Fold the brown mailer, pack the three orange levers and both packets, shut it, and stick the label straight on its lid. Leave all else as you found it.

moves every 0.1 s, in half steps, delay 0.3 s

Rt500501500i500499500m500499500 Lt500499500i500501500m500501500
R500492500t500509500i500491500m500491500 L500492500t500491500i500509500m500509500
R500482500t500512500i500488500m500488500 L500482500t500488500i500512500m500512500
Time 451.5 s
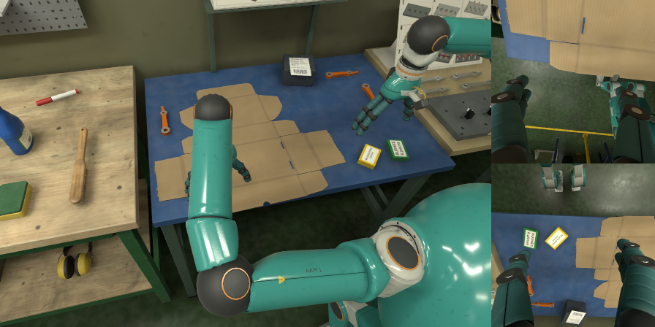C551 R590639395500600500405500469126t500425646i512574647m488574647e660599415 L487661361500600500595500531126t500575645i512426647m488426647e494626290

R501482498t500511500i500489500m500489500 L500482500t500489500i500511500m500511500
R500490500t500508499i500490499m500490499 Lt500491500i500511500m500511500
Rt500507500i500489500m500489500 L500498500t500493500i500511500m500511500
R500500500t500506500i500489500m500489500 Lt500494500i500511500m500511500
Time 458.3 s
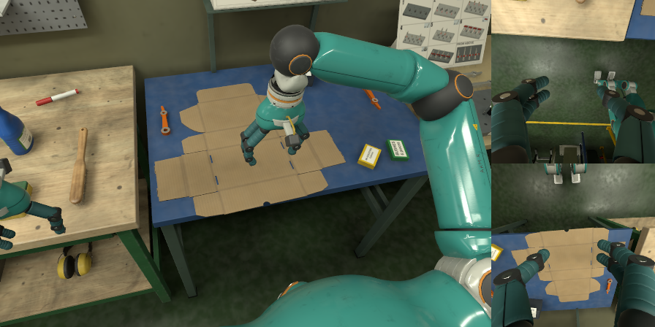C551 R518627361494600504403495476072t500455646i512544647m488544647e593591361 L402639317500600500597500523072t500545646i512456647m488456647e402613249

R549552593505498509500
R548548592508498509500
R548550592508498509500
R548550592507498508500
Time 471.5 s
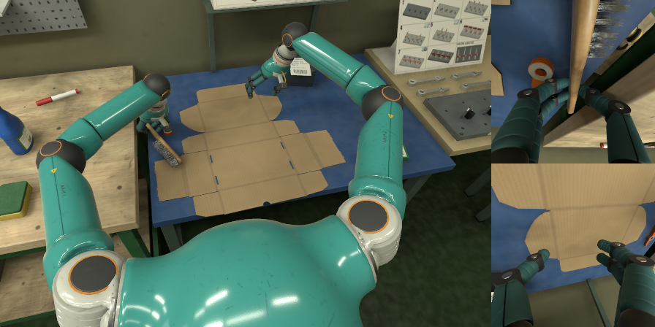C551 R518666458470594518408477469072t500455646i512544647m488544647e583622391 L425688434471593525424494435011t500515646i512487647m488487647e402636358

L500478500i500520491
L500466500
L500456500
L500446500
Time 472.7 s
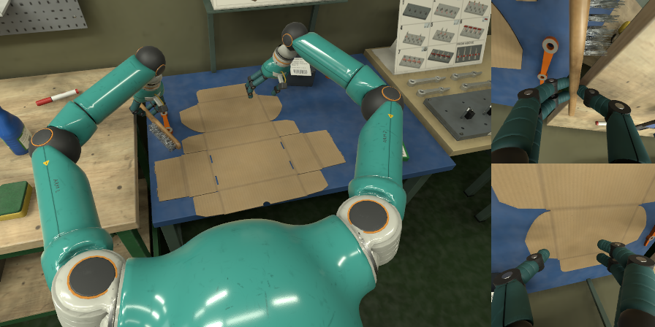C551 R518666458470594518408477469072t500455646i512544647m488544647e583622391 L425668435471592525424494435007t500513644i512488647m488489646e403626358

R486492479499500504500t500511500i500488500m500488500 L520496497505504486500
R472486461498500509500t500511500 L538494496512510474500
R465484450497502510500t500511500i500489500m500489500 L546492495517512468500
R462484448499502512500t500507498i500494499m500494499 L548492497518510466500e466516479
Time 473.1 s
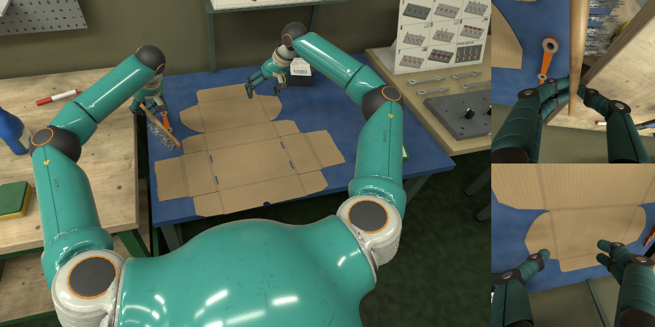C551 R516666457469593518408475469066t500458646i512541647m488541647e583622391 L427668435475593527423498436007t500513644i512488647m488489646e402627358

R463484449499500512500t500503500i500497500m500497500 L548492497516510467500
R465484450497500510500t500509498i500493499m500493499 L548492497516512467500
R463482449497500510500t500500501i500499500m500499500 L548492497516512467500
R463484449497500510500t500499500 L547494498517512468500
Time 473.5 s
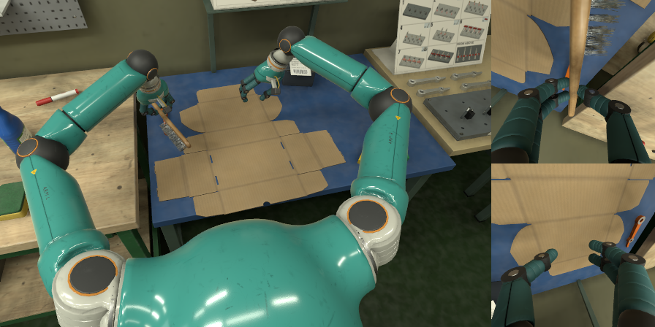C551 R508662446462591517410468470045t500469645i512531646m488531646e588622389 L438666434499592540421524443007t500513644i512488647m488489646e395631354

R465484450497500510500e509492495 L547494498517512468500
R465484450497500513500i500502500m500502500e509492495 L548494497516510467500
R465484450497500513500 L548494497516510467500
R465486450497500510500 L548496497517512468500
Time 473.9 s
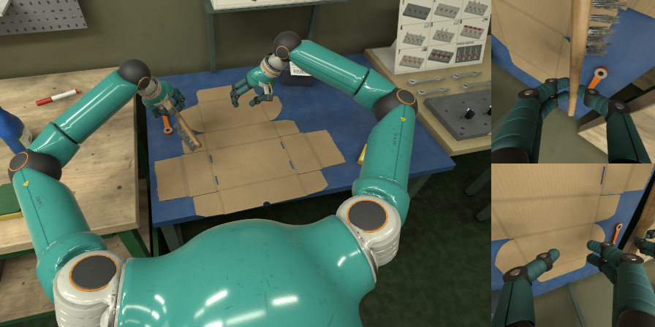C551 R501659435455588516413461471043t500469645i512529646m488529646e590621388 L449664434524583550425549455007t500513644i512488647m488489646e390637349

R463484449497500510500 L550496498518512466500
R463482449497500510500 L550494498517512465500
R463484449497500510500 L548494499516512467500
R465484453497500510500 L544494499516510469500
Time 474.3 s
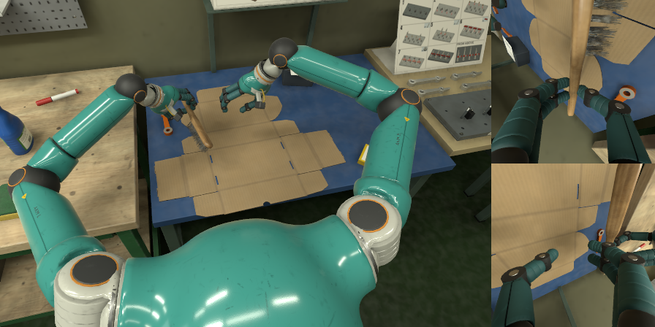C551 R493655424448584515416453472045t500469645i512530646m488530646e591620387 L460663434546567557437571468007t500513644i512488647m488489646e388646346

R479490471500500507500 L528498499510506480500
Lt500477488i500520489
R500500500
hold
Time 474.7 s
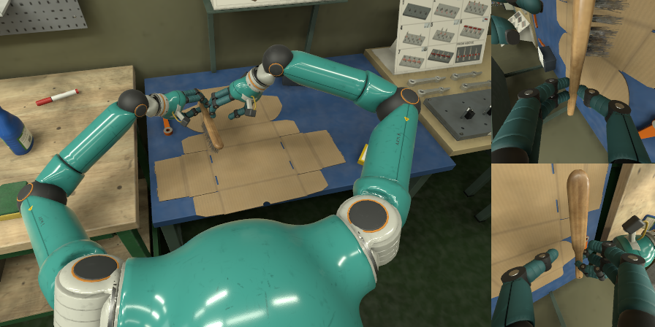C551 R486652415443581514419447474045t500469645i512530646m488530646e590620388 L468662434562551560450584480007t500513644i512488646m488489646e389654344

hold
hold
R491512498496498499500
R482524497491494498500
R478530499490494497500
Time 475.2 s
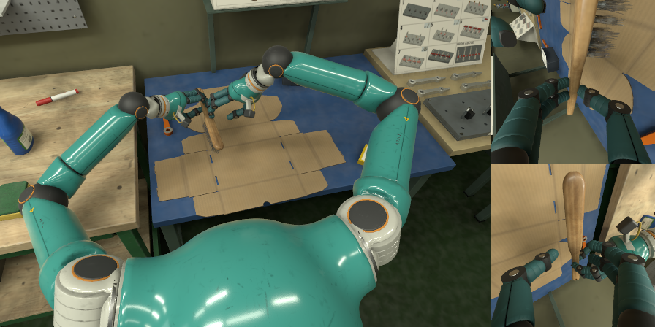C551 R486652415442581514419447473045t500469645i512530646m488530646e590620388 L469662434563550560451585481007t500513644i512489646m488489646e389656343

R480528500491494495500
R480528497491494495500
R482526497490494497500e478508509
R488518499
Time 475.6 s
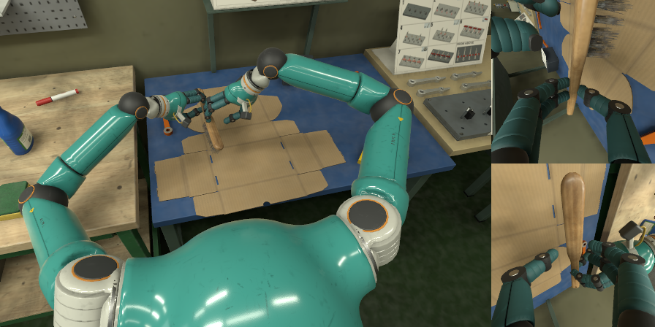C551 R482657414443582507420447474045t500469645i512530646m488530646e585623390 L469662434563550560451585481007t500513644i512489646m488489646e389656343

hold
hold
hold
Rt500504500i500496500m500496500
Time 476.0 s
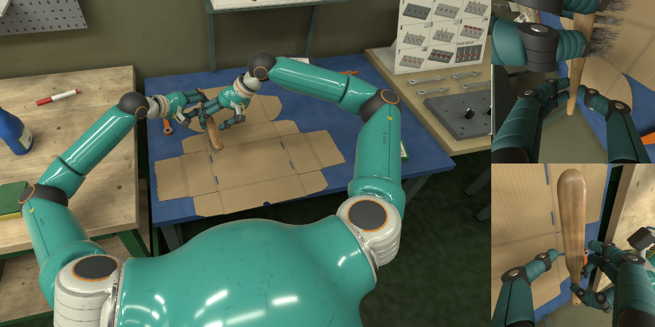C551 R479661414445583500419447474045t500469645i512530646m488530646e582625391 L469662434563550560451585481007t500513644i512489646m488489646e389656343

Rt500505500
Ri500496500m500496500
Rt500505500i500496500m500496500
Rt500504500i500496500m500496500
Rt500504500i500496500m500496500
